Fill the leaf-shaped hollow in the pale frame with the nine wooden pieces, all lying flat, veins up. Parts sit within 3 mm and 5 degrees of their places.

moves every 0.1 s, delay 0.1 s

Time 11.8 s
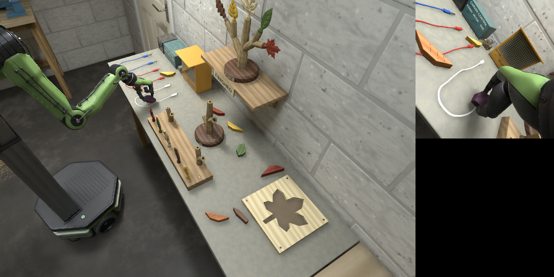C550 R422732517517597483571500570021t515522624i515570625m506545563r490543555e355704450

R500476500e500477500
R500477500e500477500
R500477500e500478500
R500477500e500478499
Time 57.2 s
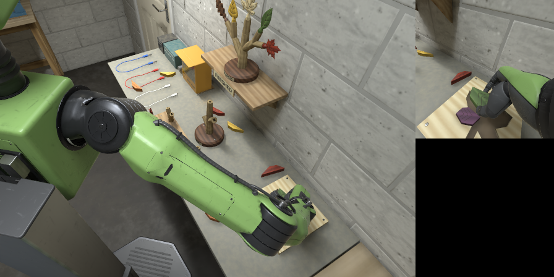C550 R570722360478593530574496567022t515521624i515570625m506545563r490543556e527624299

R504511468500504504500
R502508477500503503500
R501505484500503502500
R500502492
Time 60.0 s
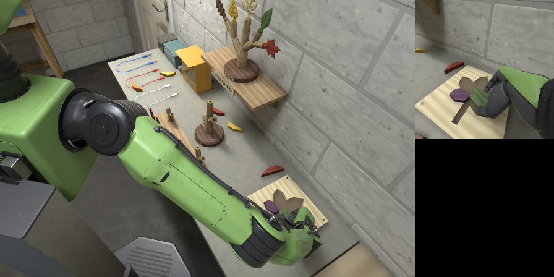C550 R571728347474591534578499562022t515521624i515570625m506545563r490543556e522631296

R500505500e500505500
R500505500
R500505500e500506500
R500505500
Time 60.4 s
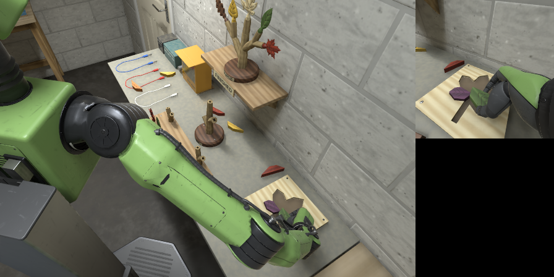C550 R571730347474591534578499562022t515521624i515570625m506545563r490543556e522633296

R500505500
R500505501e500506500
R500505500
R500505500e500506500
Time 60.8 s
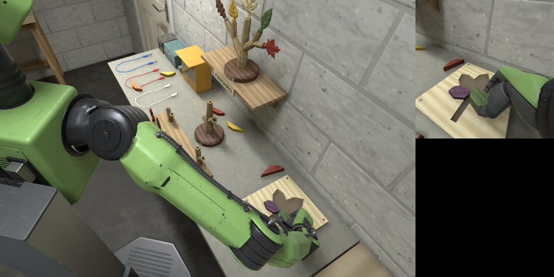C550 R571732347474591534578499562022t515521624i515570625m506545563r490543556e522635296

R500504500
R500504500e500505500
R500504500
R500504500
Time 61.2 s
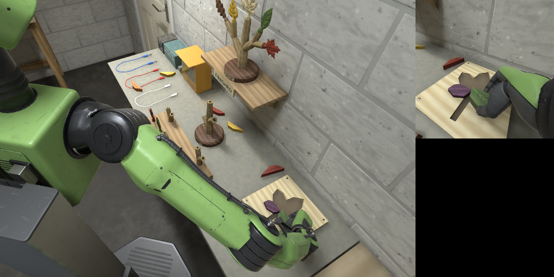C550 R571734347474591534578499562022t515521624i515570625m506545563r490543556e522637296

R500503501
R500502500
R500502500
hold
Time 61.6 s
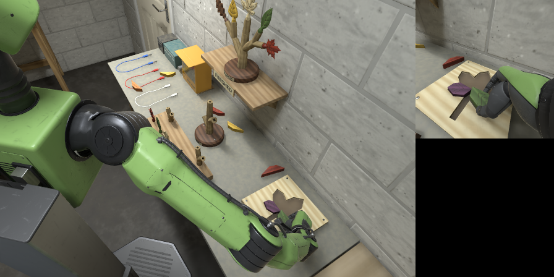C550 R571736347474591534578499562022t515521624i515570625m506545563r490543556e522638296

R499501500
hold
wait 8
R500501500
R500503500
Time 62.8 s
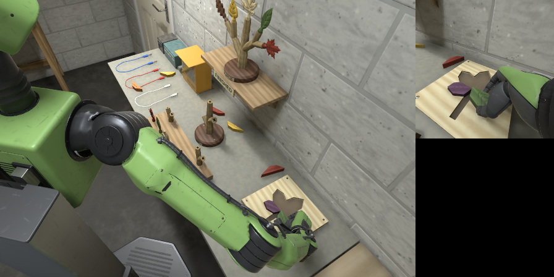C550 R571736347474591534578499562022t515521624i515570625m506545563r490543556e522639296

R500503501e500504500
R500503501
R500503500
hold
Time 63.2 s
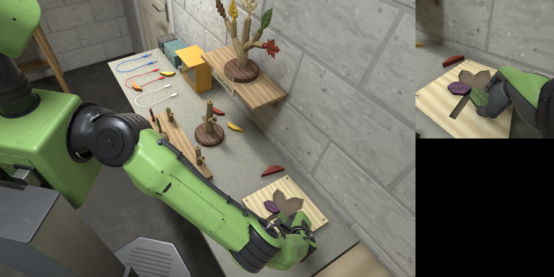C550 R571737347474591534578499562022t515521624i515570625m506545563r490543556e522640296

R500500500
R500500500
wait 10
R500500499
hold
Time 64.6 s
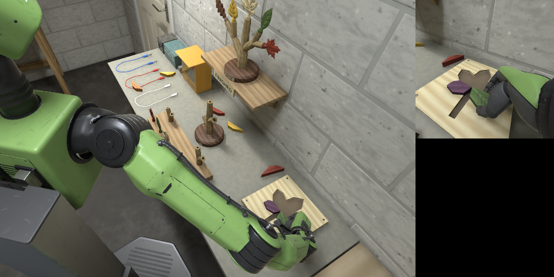C550 R571738347474591534578499562021t515521624i515570625m506545563r490543556e522641296

R500499499
hold
hold
hold
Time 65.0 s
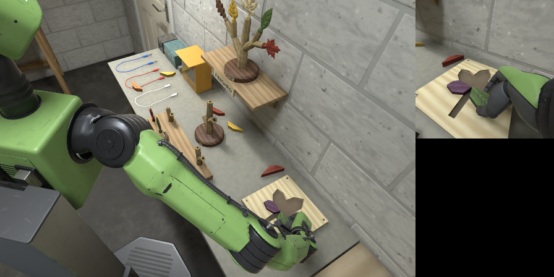C550 R571737346474591533578499563021t515521624i515570625m506545563r490543556e522640296

Rt500506499i501494499
Rt500499500i500499500
Rt500498500i500502500
Rt500497500i500503500
Rt500497500i500504500
Rt500496500i500505500m500499503r500499502
Rt500498500m500499506r500499505
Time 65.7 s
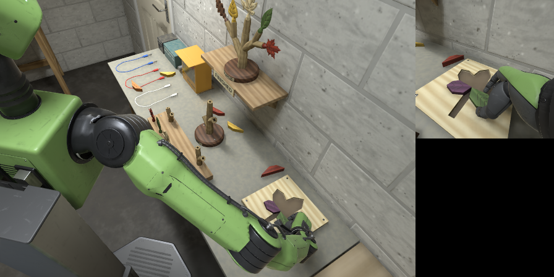C550 R571737346474591533578499563026t515518624i515574625m506545563r490543556e522640296

Rr500499505
Rm500500506r500499505
Rm500500506r500499505
Rr500499504
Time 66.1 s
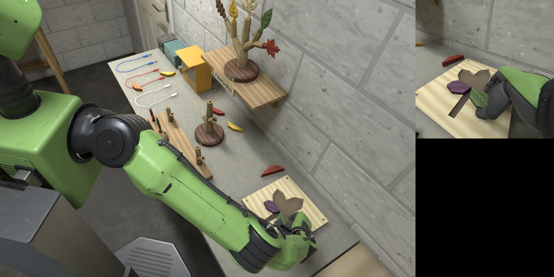C550 R571737346474591533578499563030t515516624i515578625m506543569r490542561e522640296

Rr500499503
Rm500500501
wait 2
R499498500
R499491500e500491500
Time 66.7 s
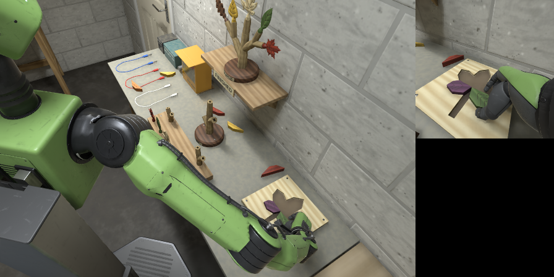C550 R571737346474591533578499563030t515516624i515578625m506543574r490540566e522640296

R500482500e500482500
R500475500e501476500
R499473500e502474500
R498475500e501475500
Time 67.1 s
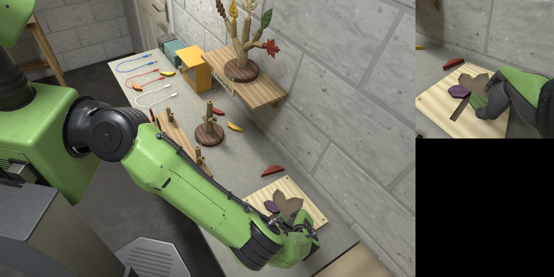C550 R571731346474591533578499563030t515516624i515578625m506543574r490540566e522634296

R499481500e499481500
R499489500
hold
R500500500
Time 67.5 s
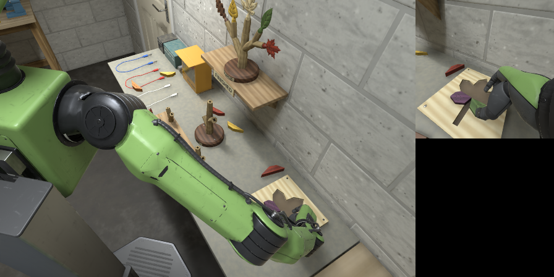C550 R571723346474591533578499562030t515516624i515578625m506543574r490540566e522626296

hold
hold
hold
hold
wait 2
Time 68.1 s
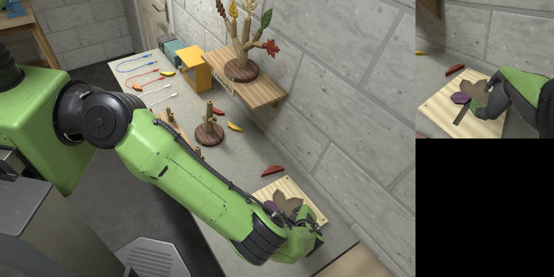C550 R571723346474591534578499562030t515516624i515578625m506543574r490540566e522626296

hold
R500499501t500501500i500499500
R500497504500498500500t500503500i500497500
R499493509500495499500t501507499i501492499m500500498r500500499
R500489515500492497500t500502500i500498500m499500500r500500501
R501485520499490496500t500499500i500501500m500500501
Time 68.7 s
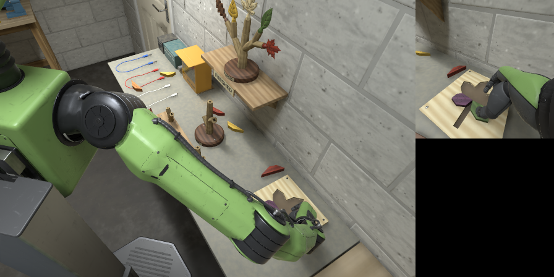C550 R571721349474591532575498566023t516520624i515573625m506543573r490540565e523625296

R501481525499487495500r500500501
R500477530499485494500
R500476531499483493500
R500476530498483493500
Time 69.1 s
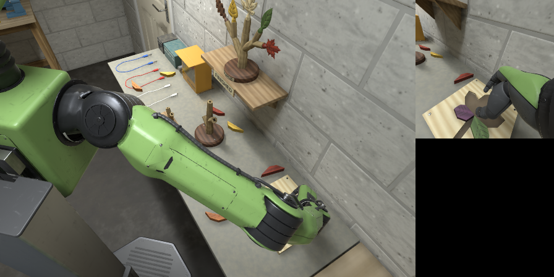C550 R572713359476593526561494579026t515518624i515575625m506543574r490540566e528618300

R499476530498484493500
R498476531498484492500
R498477530498485492500
R497477529498485492500
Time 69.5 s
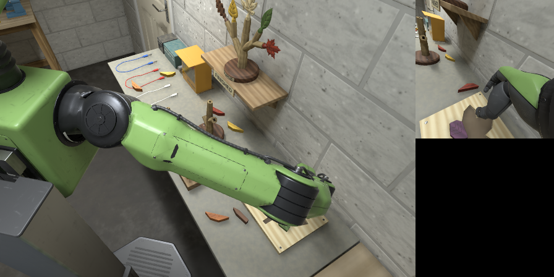C550 R572703372481597518540491591026t515518624i515575625m506543575r490540566e534609307

R497478529498484492500
R497478530498484491500
R497478530498485491500
R497478529498485491500
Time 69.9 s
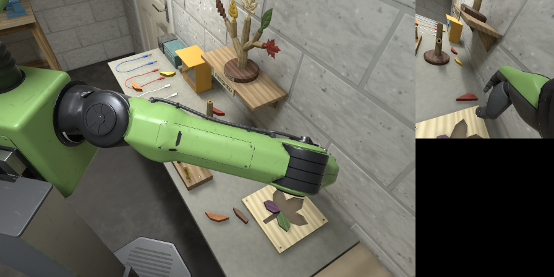C550 R572694384490599511517491598026t515518624i515575625m506543575r490540566e539600316

R496479528498485490500
R495479528498486490500
R495479529498486490500
R495480529498486490500
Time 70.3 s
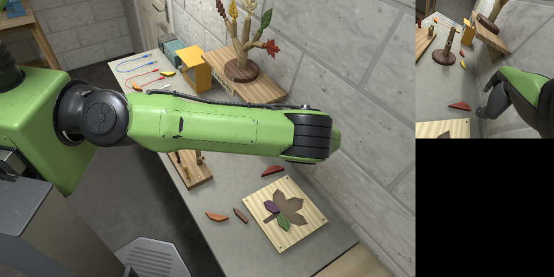C550 R571686395502600507495493600026t515518624i515575625m506543575r490540566e541590326

R495483526498488491500
R496486521498490492500
R497489515499493494500
R497492510499495496500
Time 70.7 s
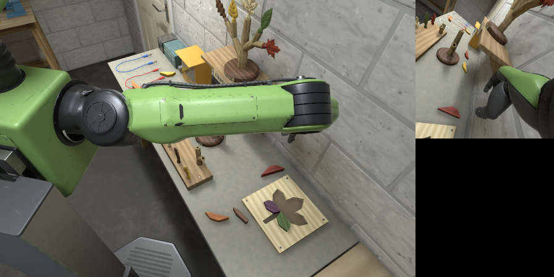C550 R570679405514599505478499598026t515518624i515575625m506543575r490540566e541582336

R499495506500497498500
R500498502
hold
hold
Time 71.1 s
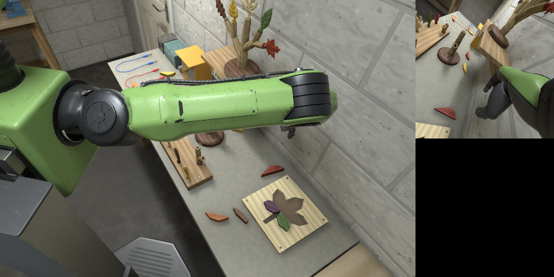C550 R570677407516599505475500597026t515518624i515575625m506543575r490540566e541580339

R500501500
R499505500e500505501
R499510500e500510501
R500515500e500515501
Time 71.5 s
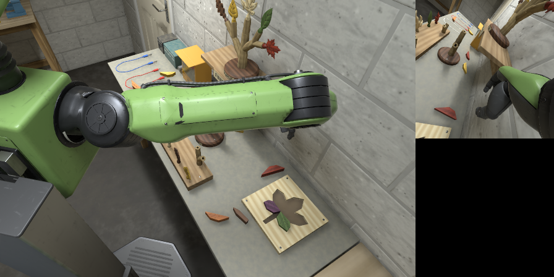C550 R570679407516599505475499597026t515518624i515575625m506543575r490540566e541581339

R501520500e500519501
R500524500e500522501
R500528501e500524501
R500529501e500523501
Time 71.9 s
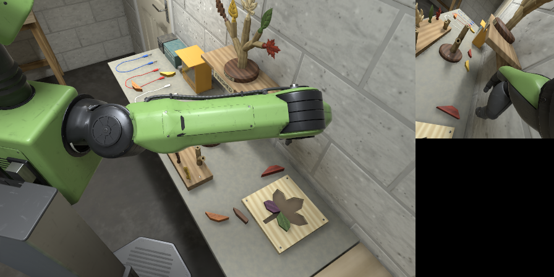C550 R570688407516599505475500597026t515518624i515575625m506543575r490540566e541589339

R500527501e500523500
R500525502e500523500
R501526502e500523500
R501526502e500523501
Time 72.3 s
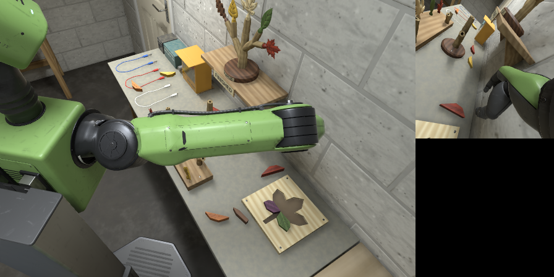C550 R569698407517598504475500597026t515518624i515575625m506543575r490540566e541599339

R501525502e500523501
R501525502e500523501
R501524502e500523500
R501526502e500523500
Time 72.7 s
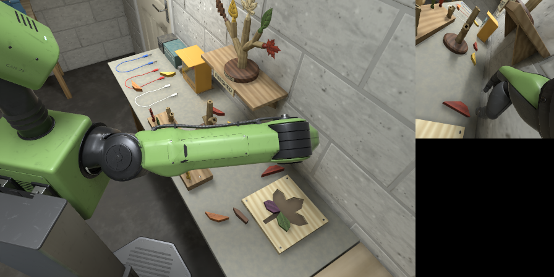C550 R570708407517598504475500597026t515518624i515575625m506543575r490540566e541609339

R501525502e500523500
R501526501e500523501
R501525502e500523500
R501525502e500523501
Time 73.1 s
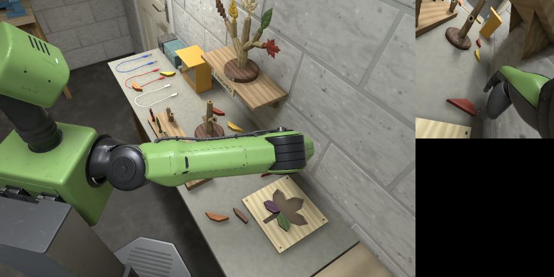C550 R570718407517598504475500597026t515518624i515575625m506543575r490540566e541619339

R501525502e500523501
R501525501e500523500
R500524501e500523500
R500521502e500522501
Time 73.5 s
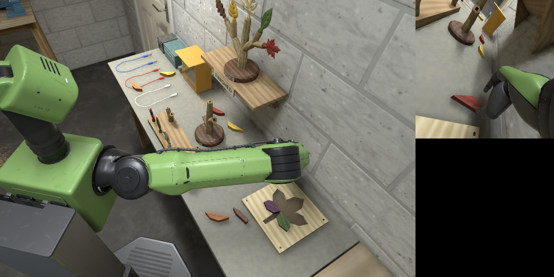C550 R570728407517598504475500597026t515518624i515575625m506543575r490540566e541629339

R501516502e500518501
R501510501
hold
hold
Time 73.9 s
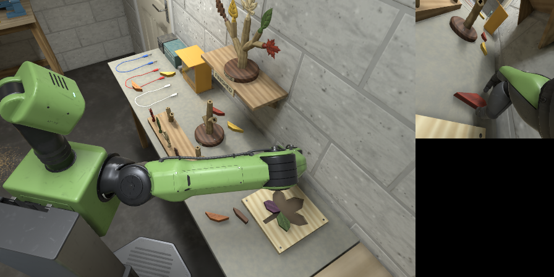C550 R570734408516599505475499597026t515518624i515575625m506543575r490540566e541637339

hold
hold
hold
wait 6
R499504500e500504501
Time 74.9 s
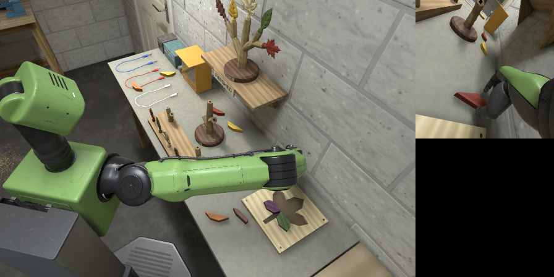C550 R570734408516599505475499597026t515518624i515575625m506543575r490540566e541637339

R499511500e500510501
R500516500e500515501
R501514500e500514501
hold
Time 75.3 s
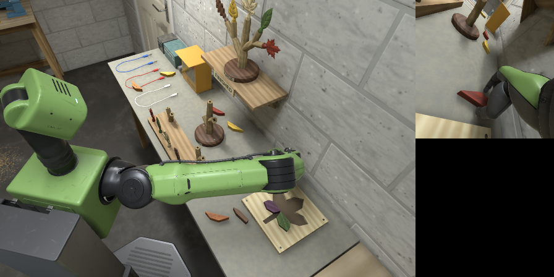C550 R570739407516599505475499597026t515518624i515575625m506543575r490540566e541641339

hold
hold
hold
hold
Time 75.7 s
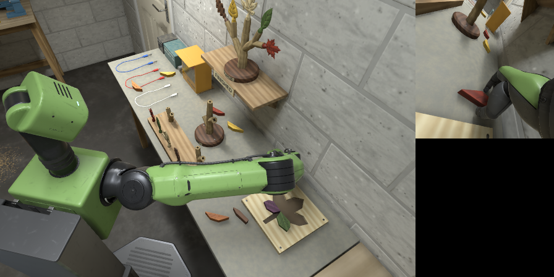C550 R570739407516599505475499597026t515518624i515575625m506543575r490540566e541642339

hold
hold
R499500500
hold
hold
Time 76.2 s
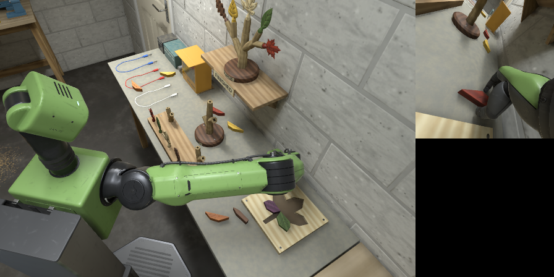C550 R570740407516599505475499597026t515518624i515575625m506543575r490540566e541642339

Rt500504500i500496500
Rt500505500i500495500
Ri500495500
Rt500504500i500495500
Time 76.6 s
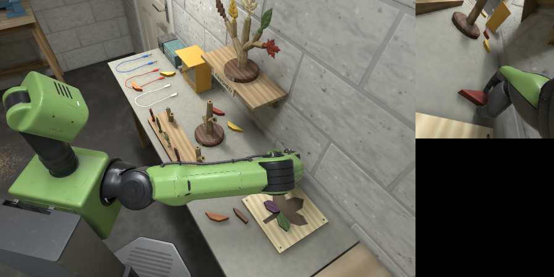C550 R570740407516599505475499597021t515522624i515572625m506543575r490540566e541642339

Rt500503500i500495500
Rt500503500i500495500
Rt500503500i500495500
Rt500503500i500497500
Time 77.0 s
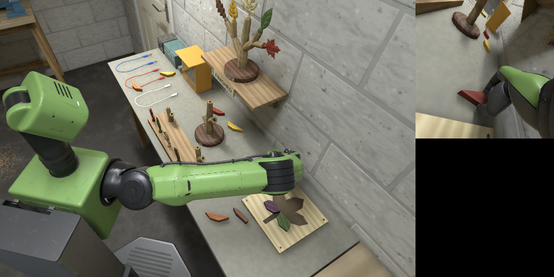C550 R570740407516599505475499597015t516525624i515566626m506543575r490540566e541642339

Rt500501500i500497499
Rt500505499i501493498m500500498r500500498
Rt500510498i501489497m500500497r500500497
Rt500511497m500500497r500500497
Rt501512497i502489497m500500497r500500497
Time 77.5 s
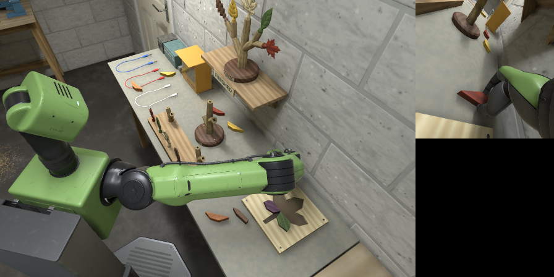C550 R570740407516599505475499597014t515525624i515565625m506543573r490540565e541642339

Ri502489497m500500497r500500497
Rm500500497r500500497
Rm500500497r500500497
hold
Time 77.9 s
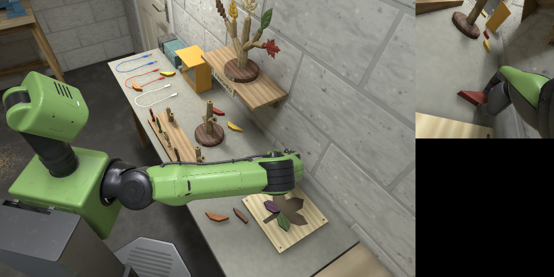C550 R570740407516599505475499597013t515526624i516565625m507544569r490541561e541642339

Rm500500497r500501497
hold
Rm500500497r500501498
hold
Rm500501498r500501499
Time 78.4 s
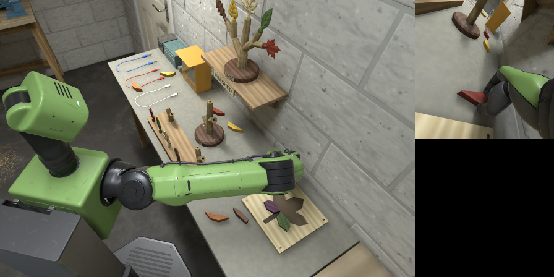C550 R570740407516599505475499597013t515526624i516565625m507544565r490542557e541642339

hold
R500496500e500496501
R500490500e500490501
R500482500e500482501
R499475500e500478501
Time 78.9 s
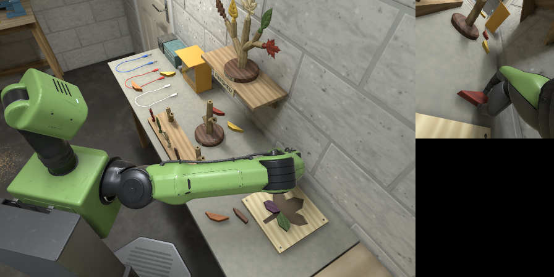C550 R570737408516599505475499597014t515526624i516565625m507545563r490543556e541641339

R499470499e500475501
R499471499e500476501
R499473499e500476501
R498475499e500477501
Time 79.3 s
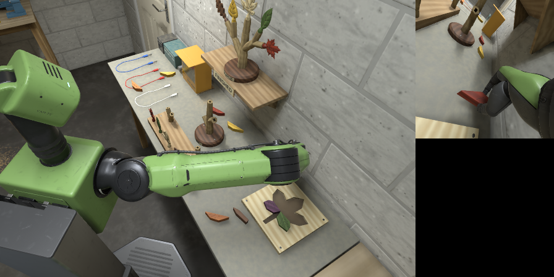C550 R570726408515599505474499597014t515526624i516565625m507545563r490543556e541631339

R498475498e500477500
R498475498e500477500
R499475498e500477501
R499478498e500477501
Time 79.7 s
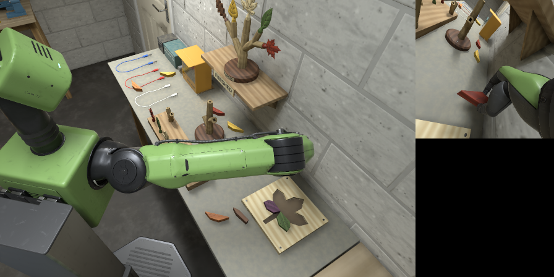C550 R570716408515599505474499597014t515526624i516565625m507545563r490543556e541621339

R499484499e500481500
R499492499
hold
hold
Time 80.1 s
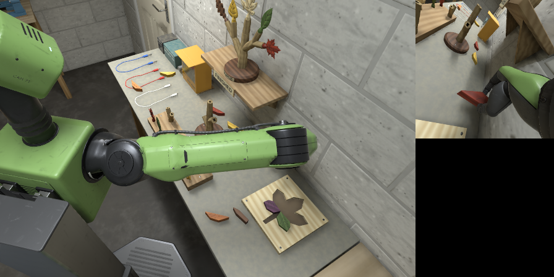C550 R570711407516599505475499597014t515526624i516565625m507545563r490543556e541613339

hold
hold
R498502495499500501500
R498505490499499502500
